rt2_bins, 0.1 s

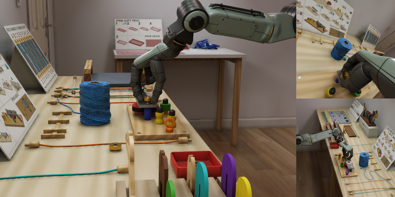R 597 129 83, 0 1 -100, 86 -51 0, 18, tips 18 37 148, 31 75 149, 7 75 149, -14 52 67. Camera 514 1228 318, 7 -97 -21, -100 -8 1

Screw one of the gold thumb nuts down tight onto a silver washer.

0 128 128 128 128 128 99 247 128 128 128 128 128 128 128 128 128 128 128 128
